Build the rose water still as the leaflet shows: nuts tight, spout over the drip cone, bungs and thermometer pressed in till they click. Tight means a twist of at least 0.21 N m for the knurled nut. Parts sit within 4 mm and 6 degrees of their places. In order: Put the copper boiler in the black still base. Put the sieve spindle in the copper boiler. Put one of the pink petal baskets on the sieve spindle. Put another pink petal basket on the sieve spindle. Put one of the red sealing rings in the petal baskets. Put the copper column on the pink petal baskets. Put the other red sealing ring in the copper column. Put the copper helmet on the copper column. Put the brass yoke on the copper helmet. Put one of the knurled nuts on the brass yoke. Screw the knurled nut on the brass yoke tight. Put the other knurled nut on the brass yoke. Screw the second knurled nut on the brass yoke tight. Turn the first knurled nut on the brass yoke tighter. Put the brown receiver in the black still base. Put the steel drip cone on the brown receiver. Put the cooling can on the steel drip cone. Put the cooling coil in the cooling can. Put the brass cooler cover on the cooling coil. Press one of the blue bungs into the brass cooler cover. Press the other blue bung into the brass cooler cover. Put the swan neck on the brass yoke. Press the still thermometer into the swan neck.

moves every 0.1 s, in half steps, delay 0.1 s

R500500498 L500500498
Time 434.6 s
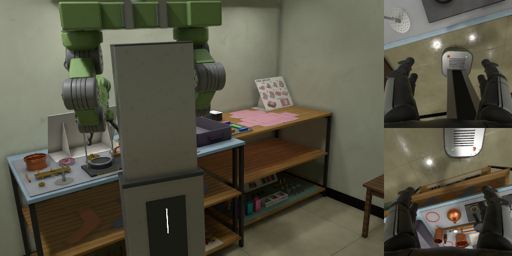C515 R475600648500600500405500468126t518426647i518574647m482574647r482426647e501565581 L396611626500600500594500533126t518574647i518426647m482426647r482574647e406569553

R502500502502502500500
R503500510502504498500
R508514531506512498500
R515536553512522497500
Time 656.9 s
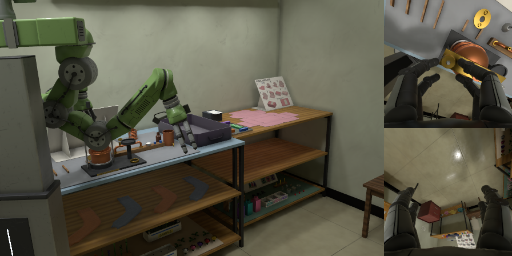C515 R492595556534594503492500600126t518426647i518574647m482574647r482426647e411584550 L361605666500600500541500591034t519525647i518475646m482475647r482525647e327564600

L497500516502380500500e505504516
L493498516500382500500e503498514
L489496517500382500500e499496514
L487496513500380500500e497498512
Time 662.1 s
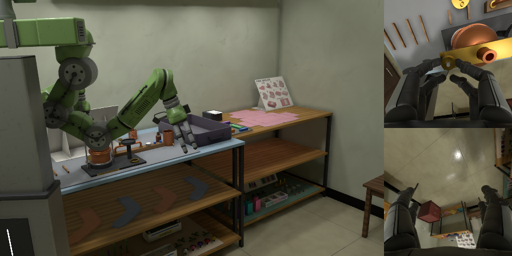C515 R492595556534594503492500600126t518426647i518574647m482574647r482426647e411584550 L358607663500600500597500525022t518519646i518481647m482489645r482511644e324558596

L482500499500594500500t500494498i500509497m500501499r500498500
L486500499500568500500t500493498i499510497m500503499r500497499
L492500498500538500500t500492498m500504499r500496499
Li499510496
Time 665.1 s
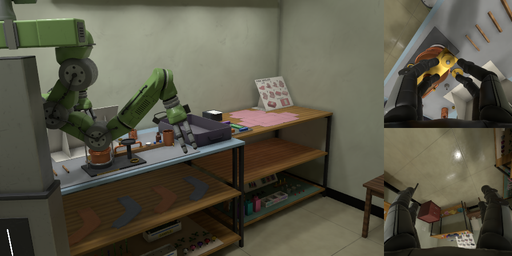C515 R492595556534594503492500600126t518426647i518574647m482574647r482426647e411584550 L358606672500600500401500512034t518525647i518475646m482475646r482524646e327565605

L481498491500382500500e488502493
Re500502500 L481500487500382500500e489500489
L483500485500380500500
L487502483500380500500
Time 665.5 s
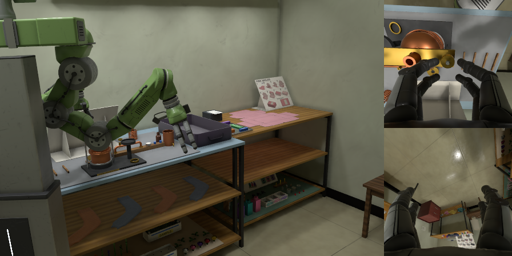C515 R492595556534594503492500600126t518426647i518574647m482574647r482426647e411584550 L354606671500600500425499434034t518525647i518475646m482475646r482524646e325565604

L491504483500380500500
L493506482500382500500
L495506482500386500500
L499506484500404500500
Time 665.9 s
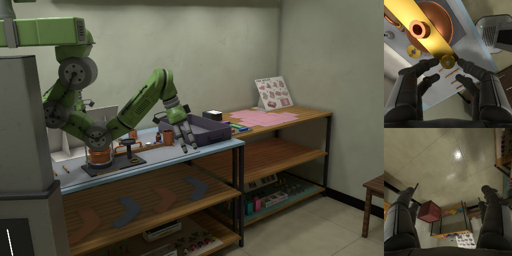C515 R493595556534594503492500600126t518426647i518574647m482574647r482426647e412584550 L353607668500600500500500400034t518525647i518475646m482475646r482524646e324571602

L501504488500430500500
L500502492500462500500
hold
hold
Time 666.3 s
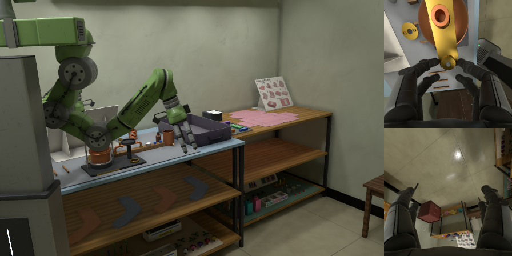C515 R492595556534594503492500600126t518426647i518574647m482574647r482426647e411584550 L353608666500600500542500409034t518525647i518475646m482475646r482524646e323573600

hold
L498498500500500500500t500495500i500504500m500505500r500495500
hold
Lt500495500i500504500
L496498498500504500500t500496500i500504500m500504500r500496500
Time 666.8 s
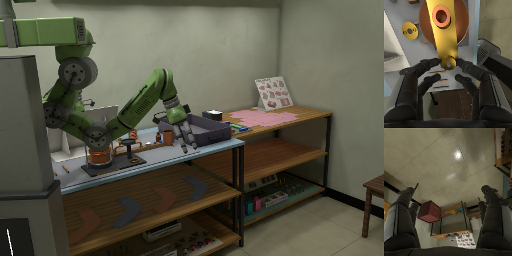C515 R492595556534594503492500600126t518426647i518574647m482574647r482426647e411584550 L353608666500600500542500409028t518522647i518477646m482478646r482521646e324573600

L496498502500524500500t500499500i500501500m500501500r500499500
Re500502500 L496498506500550500500t500493497i500508497m500509497r500491497e498484502
L497498510500580500500t500486495i500519493m500518493r500482493
L499498514500602498500t500480491i500528488m500524489r500476489
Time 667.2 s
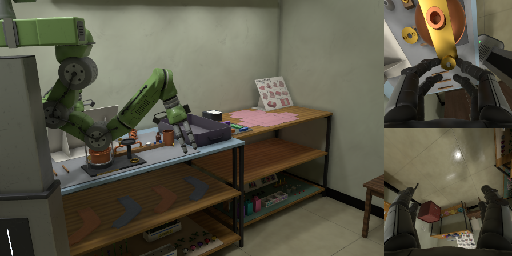C515 R492595556534594503492500600126t518426647i518574647m482574647r482426647e412584550 L353608667500600499526499404028t519521647i518477647m482482646r482518646e324572601

L501498516500614498500t500481492
L503496514502618500500t500482493i500523491m500511496r500489496
L507496514502618500500t500484494i500520492m500508497r500492497
L509496513500618500500t499486495i500518494m500506498r500494498
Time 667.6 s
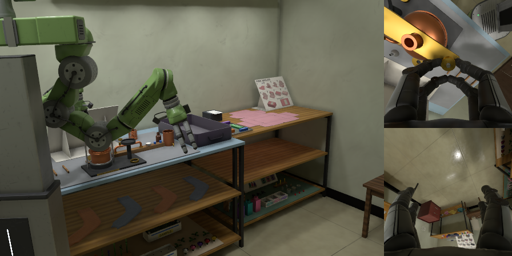C515 R493595556534594503492500600126t518426647i518574647m482574647r482426647e412584550 L354608670500600499451499413021t519519646i518482645m482494641r482506641e324567602

L512496509500616498500t499487496i500514495m500503499r500497499
L514498507500618498500t499490497i500511497m500501500r500499500
L516498503502618498500t500491497i500509497m500498501r500502501
L516500499502618500500t500493497i500507498m500496501r500504501
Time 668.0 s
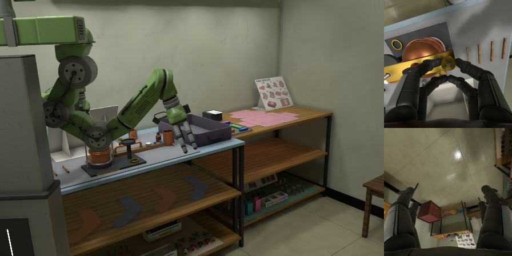C515 R492595556534594503492500600126t518426647i518574647m482574647r482426647e412584550 L357608672500600499403499478022t519519647i518481646m482494643r482506643e325562604

L516500495502616500500t500494498i500505499m500494502r500505502
L516500493500618500500t499498499i501500500m500491503r500509503
L515500491500618500500t498495499i500503500m500496502r500505502
L517500491500620498500t497492498i500508498m500502499r500498499
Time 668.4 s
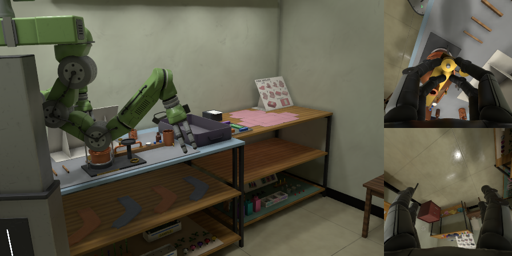C515 R492595556534594503492500600126t518426647i518574647m482574647r482426647e412584550 L359608670499600500418500557022t522520647i518481646m482488645r482512645e327559603

L519498491502620498500t496493498m500505498r500495498
L521498491502622498500e501498484
L523498487500622496500t497504501i500497501m500494502r500506502e501506486
L511500481498620498500t497504501i500498501e497508486
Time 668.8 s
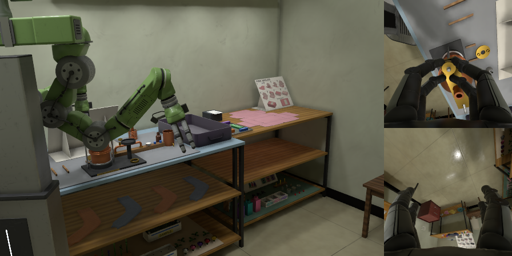C515 R491594556534594503492500600126t518426647i518574647m482574647r482426647e411584550 L359608668499600501487499599014t521514646i518484646m482490644r482510644e326556600

L504500500500470502500t498503501i500500501e502498504
L498500508502422502500
Lt499500500i500504499
Lt500499500i500507499
